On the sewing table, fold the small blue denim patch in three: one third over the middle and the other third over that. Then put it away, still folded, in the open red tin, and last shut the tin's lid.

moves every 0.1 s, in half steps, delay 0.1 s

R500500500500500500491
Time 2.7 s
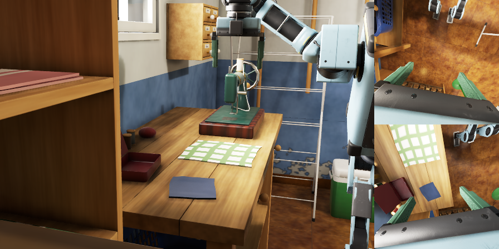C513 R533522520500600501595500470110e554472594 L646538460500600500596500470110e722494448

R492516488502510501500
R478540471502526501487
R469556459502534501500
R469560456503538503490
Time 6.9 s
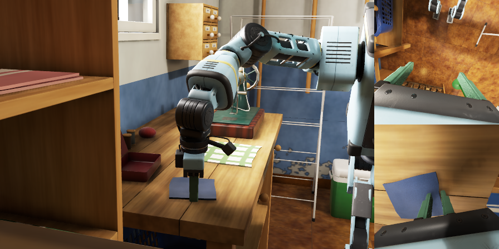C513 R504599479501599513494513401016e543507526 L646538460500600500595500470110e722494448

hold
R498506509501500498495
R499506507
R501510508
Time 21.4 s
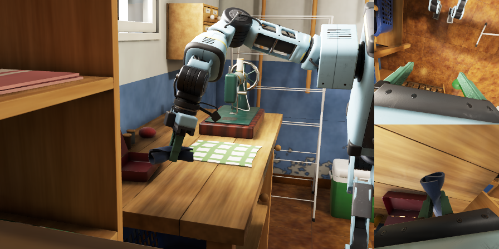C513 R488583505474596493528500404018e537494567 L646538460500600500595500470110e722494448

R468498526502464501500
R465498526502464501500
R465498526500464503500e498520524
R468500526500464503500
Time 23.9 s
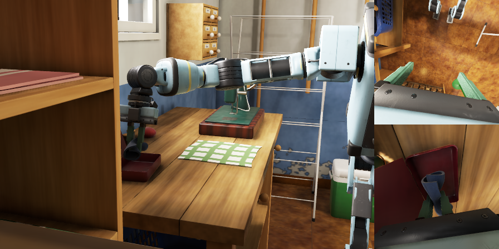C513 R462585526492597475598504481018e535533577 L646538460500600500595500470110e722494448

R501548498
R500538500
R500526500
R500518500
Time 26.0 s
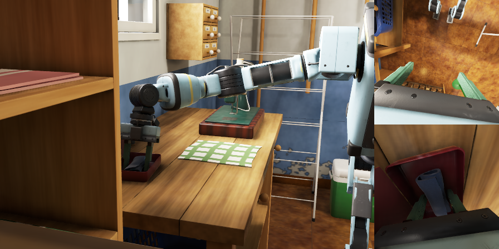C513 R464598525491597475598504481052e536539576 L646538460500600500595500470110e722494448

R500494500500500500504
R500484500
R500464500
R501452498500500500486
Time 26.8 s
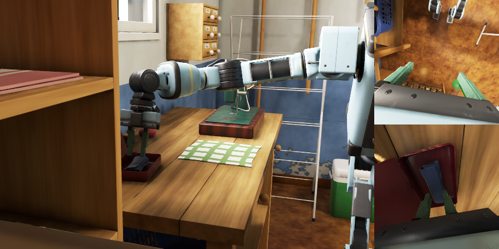C513 R464588525491597475598504481028e535534577 L646538460500600500595500470110e722494448

R501520496
R501538498
R500540500
R500532500
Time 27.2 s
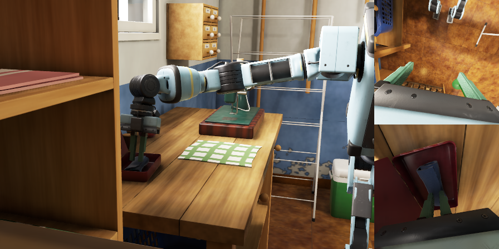C513 R464592524491597475598504481014e536536576 L646538460500600500595500470110e722494448

hold
R500498500
R500470500
R499444502500500500497
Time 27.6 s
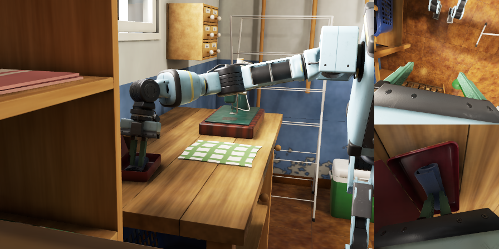C513 R464594524491597475598504481014e536537576 L646538460500600500595500470110e722494448

R496432505502500504496
R495434509501500508500
R493440515502500510500
R489446519502498510500e503480521
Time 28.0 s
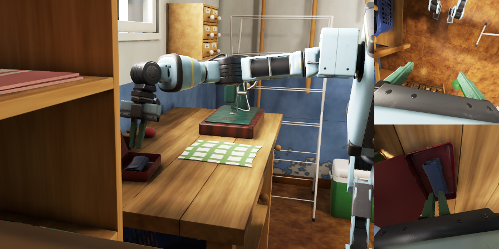C513 R463580525487596476598509480010e535530580 L646538460500600500595500470110e722494448

R484446528501498511500e506510518
R473442545503500513500e505516512
R464432559503500515500e505508512
R459428567503500515500
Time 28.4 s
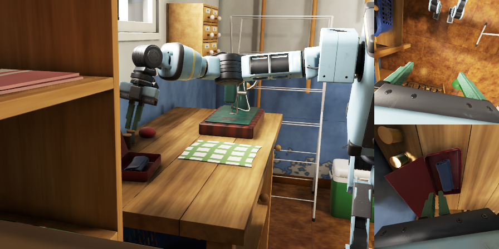C513 R458568533479595478597517481010e536529583 L646538460500600500595500470110e722494448

R467442561504500511500
R480468533
hold
hold
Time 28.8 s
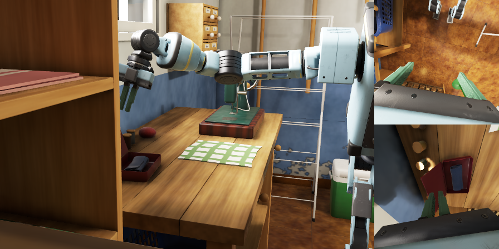C513 R453558543473594479595524482010e536527584 L646538460500600500595500470110e722494448

hold
R471500507501500508496
R444504513503500515500
R433510517503500518495
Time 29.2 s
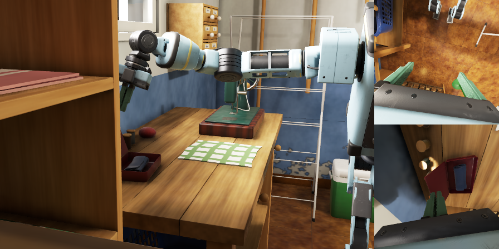C513 R451558543471593479595526482003e536525584 L646538460500600500595500470110e722494448

R435530516503500521500
R444548513505500522500
R475548508503500515500
R506534500501500508500e506568531
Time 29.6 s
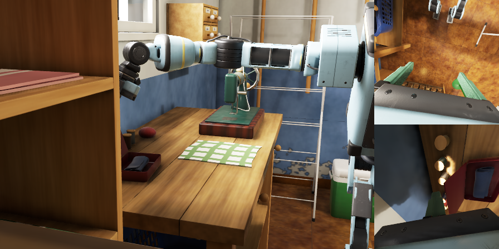C513 R437565547456588483590541484000e535515580 L646538460500600500595500470110e722494448

R519526493
R523522498
R539516494502500501500
R556508492
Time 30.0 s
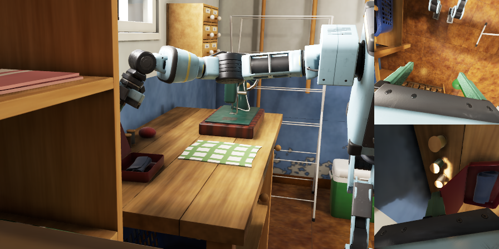C513 R441569546454587482588544483000e536528586 L646538460500600500595500470110e722494448

R567510491
R570512488
R571524487
R570538488
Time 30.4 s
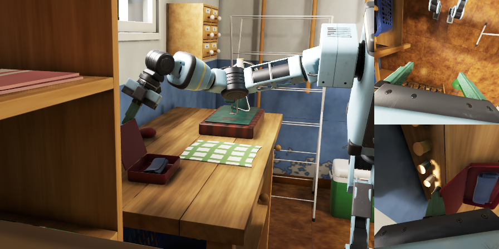C513 R455569543452586482588545483000e542542593 L646538460500600500595500470110e722494448

R566560490e531544531
R558582493e531542529
R547600497e529540522
R528576492e522530514
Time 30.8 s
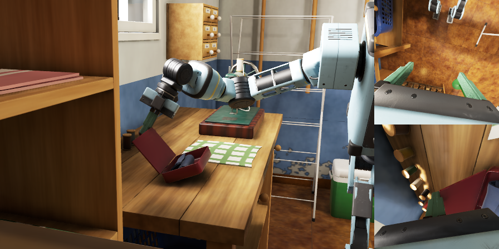C513 R468579542453587483588544483000e548551600 L646538460500600500595500470110e722494448

R519546493
R513536497
R504530498498500499500
R501524498
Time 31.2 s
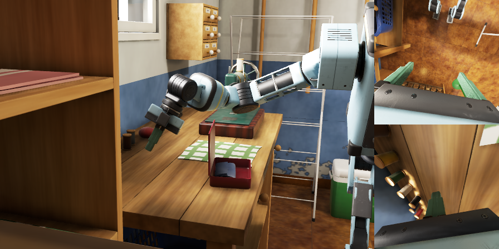C513 R471589540453587483588544483000e552556601 L646538460500600500596500470110e722494448

R501512498
R502506501
hold
hold
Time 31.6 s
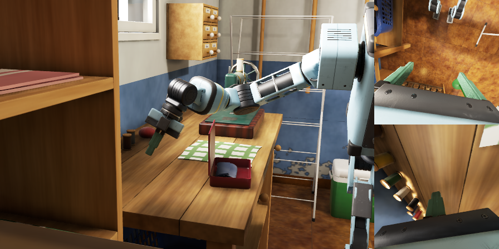C513 R471592540454587482588544483000e553557602 L646538460500600500596500470110e722494448

hold
hold
R497474500500500500510
R492448501500500500519
R487438503
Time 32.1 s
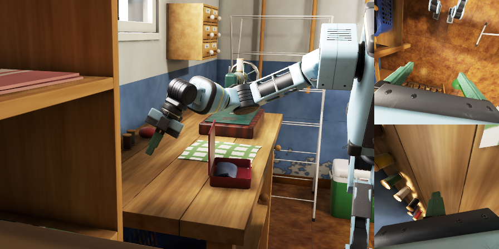C513 R471590541454587482588544483000e552556602 L646538460500600500595500470110e722494448

R487440510500500500533
R484438528
R484436547500500500537
R483436567
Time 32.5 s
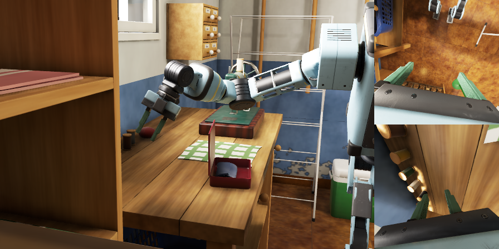C513 R468578542453587482588544483040e549552601 L646538460500600500595500470110e722494448

R484440575502500501500
R490464552
R497488519
hold
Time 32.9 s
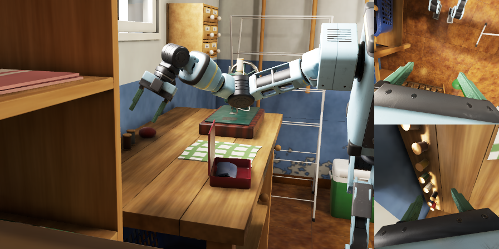C513 R465565556453587482588544483070e550550603 L646538460500600500596500470110e722494448

hold
R536484478495498496495
R574470455489496491489
R589466447489494488500
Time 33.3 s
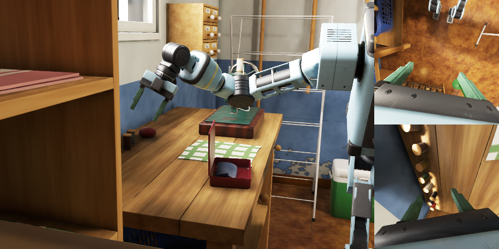C513 R468563555455587481589543483066e550551603 L646538460500600500596499470110e722494448

R591472448487494487495
R589480450487494487500
R589488450487494487496e509512505
R592494446492496488500e507496514
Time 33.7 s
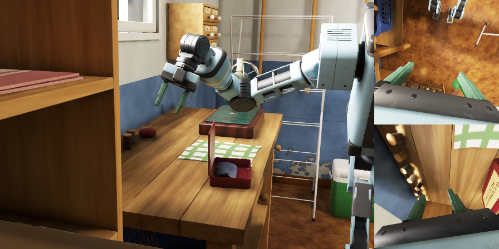C513 R485557545461588472592535483054e552554603 L646538460500600500595499470110e722494448

R592498446495498488495e501488511
R593498448495498488500e498480514
R593500448495498488496e497482510
R592500449495498488500
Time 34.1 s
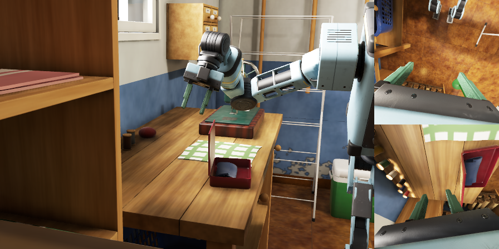C513 R506556533470589466595526483045e553552606 L646538460501600500595499470110e722494448

R589502452496498486496
R590510455503500484500
R590522458510500482497
R589540462514500483500
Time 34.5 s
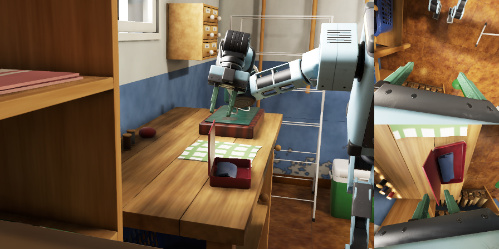C513 R523556524476590464597518483037e550550604 L646538460500600500596500470110e722494448

R581556466515502482500
R560566475518502481500
R538572482520502483500
R522580487521502484500
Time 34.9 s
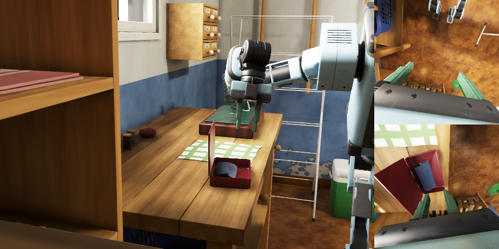C513 R541565516487596474598508483034e545543600 L646538460500600500595500470110e722494448

R512580492520500485497
R505552497512500492497
R500518500503500497497
hold
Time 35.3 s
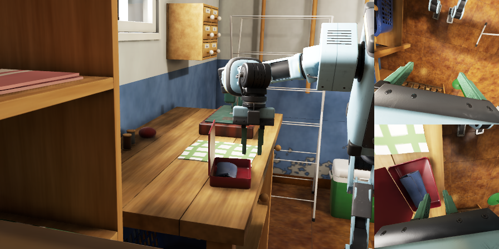C513 R545582513498599490598500482031e541537595 L646538460500600500595499470110e722494448

R500498500500500500500
hold
hold
R500500500
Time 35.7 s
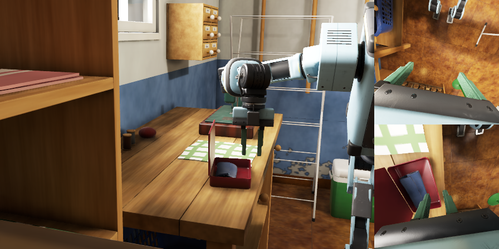C513 R545582513498599490598500482031e541537595 L646538460500600500595500470110e722494448

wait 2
R501528498
R501556498
R500562500
R500554500500500500493e499494502
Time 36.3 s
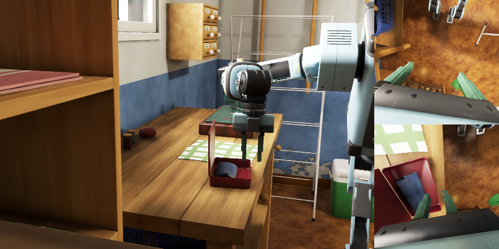C513 R545588513498599490598500483031e542538596 L646538460500600500595500470110e722494448

R500538500
R501520498500500500486
R500508497
R500502497498500499495
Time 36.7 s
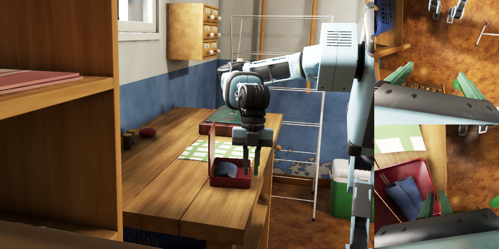C513 R545596513498599490598500483017e541537595 L646538460500600500595500470110e722494448

R500500500
R500500503500500500495
R500502503
hold
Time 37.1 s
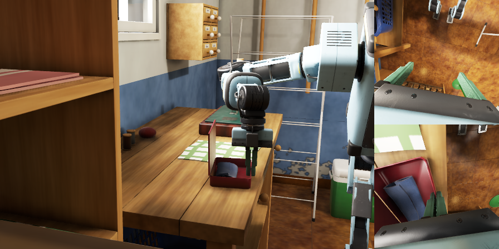C513 R545597513498599490598500483003e541537596 L646538460500600500596500470110e722494448

R502500501
R502496501
R500492500
R500488500
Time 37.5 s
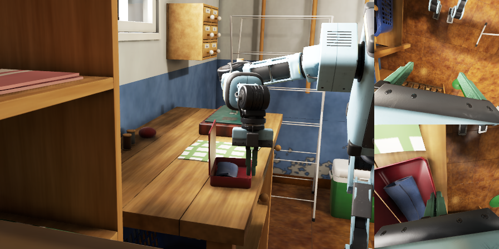C513 R545597513499599490598500483002e542537596 L646538460500600500595500470110e722494448

hold
R500496500
hold
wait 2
R482494503
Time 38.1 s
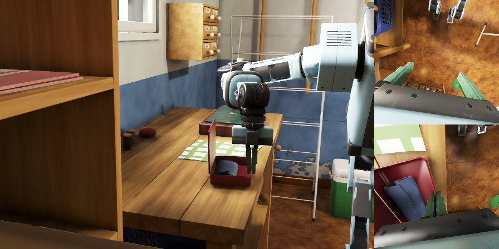C513 R545595513499599490598499483002e542537596 L646538460500600500595500470110e722494448

R462490505
R447492508
R437496510500500503500
R426498514
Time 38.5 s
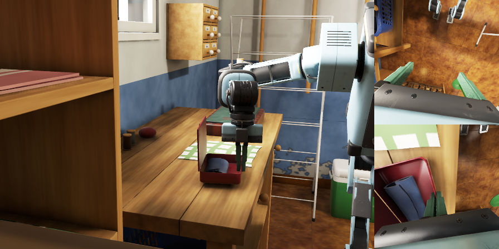C513 R538594514499599490598499483002e542539597 L646538460500600500595500470110e722494448

R416498513
R409498515499502502500
R405498514
R403498516
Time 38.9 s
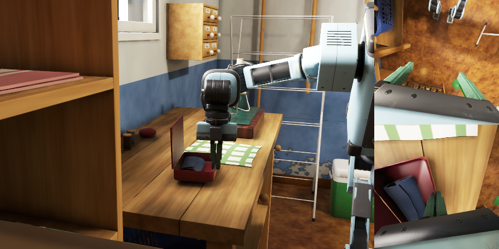C513 R518594518499599489598499482002e543539597 L646538460500600500595500470110e722494448

R403498516e484472479
R406498515
R410498514500502503500
R420500511
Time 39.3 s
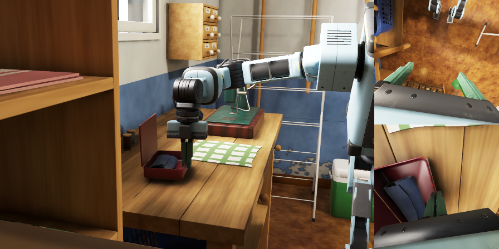C513 R498594521499599489598499482002e540534593 L646538460500600500595500470110e722494448

R429500511
R440504510
R448508509
R466512506
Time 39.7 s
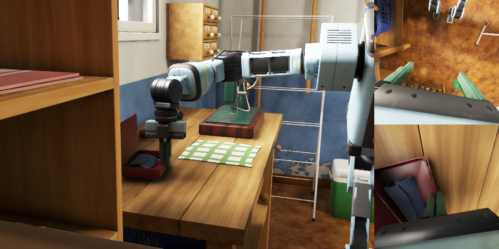C513 R484595524499599489598499482002e536526586 L646538460500600500595500470110e722494448

R482516503502500501510
R494512500502500501508
R497506500500502503513
R500502500
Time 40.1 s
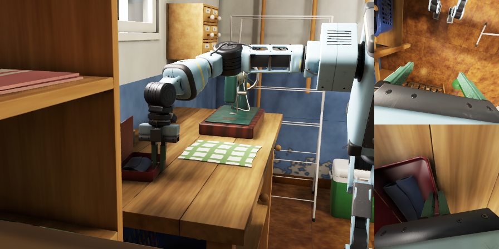C513 R480597524498599490598500482011e535519580 L646538460500600500595500470110e722494448

R500498500500500500500
R500496500
hold
hold
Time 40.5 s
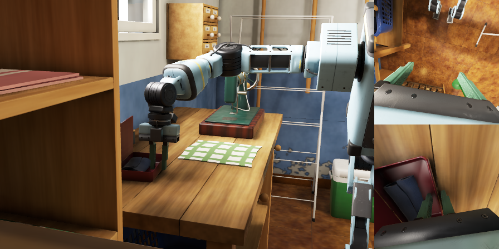C513 R480597524498599490598500481022e535520581 L646538460500600500595500470110e722494448

R500472500500500500503
R497446500502500501515
R483452499506500508500
R466474500511500515515
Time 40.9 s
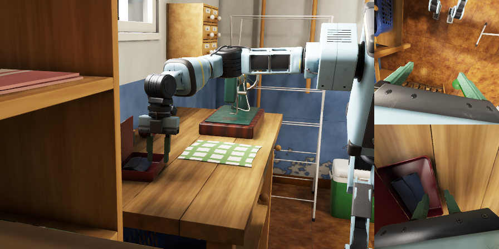C513 R480591524497599490598501481037e535522583 L646538460500600500595500470110e722494448

R445488501517502520500
R433496502519502521509
R449512499513500516500
R473534501505500509500
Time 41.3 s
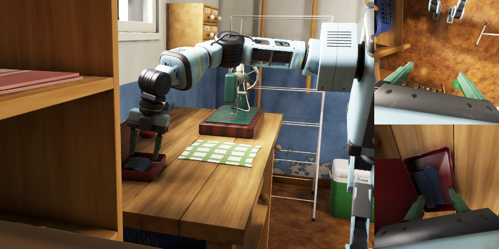C513 R467587525483598502597517482060e534511572 L646538460500600500595500470110e722494448

R487542503
R493538502
R497526500
R500516500500500503493
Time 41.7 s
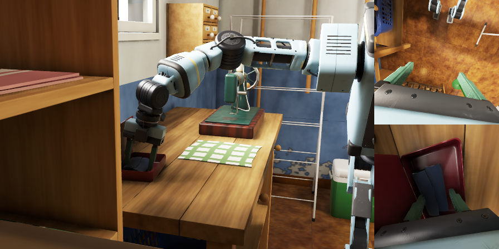C513 R465595525480598504596520482060e533512565 L646538460500600500596500470110e722494448

hold
R502502501502500504492
R502500501500500506500
R503498500500500506493
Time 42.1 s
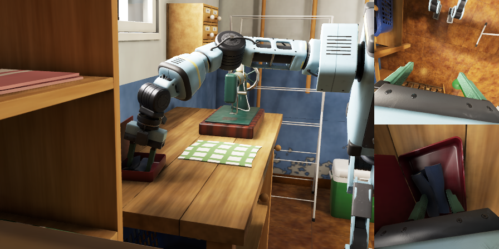C513 R465597525478597504596522482047e533512565 L646538460500600500595500470110e722494448

R503498500502500507500
R504498498502500510494
R506498500503500513500
R504498501503500513497
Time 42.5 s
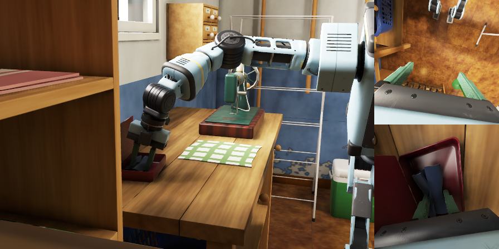C513 R466596525471596505594529482034e533511568 L646538460500600500595500470110e722494448

R503500500501500508500
R503500500500500506500e500508513
hold
hold
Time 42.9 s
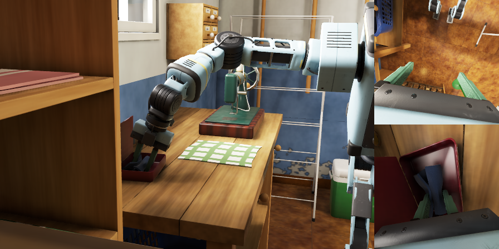C513 R466596525465594506592535483031e534512572 L646538460500600500595500470110e722494448

hold
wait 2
R496500502500500497508
R492498501499500492512
R489496501498500490500
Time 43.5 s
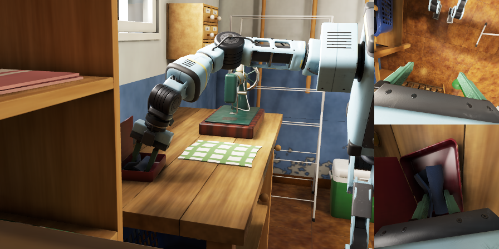C513 R466596525467594506593534483043e534512572 L646538460500600500595500470110e722494448

R489494501498500490500
R490496502498500490500
R492496501498500490497
R494496500498500493500
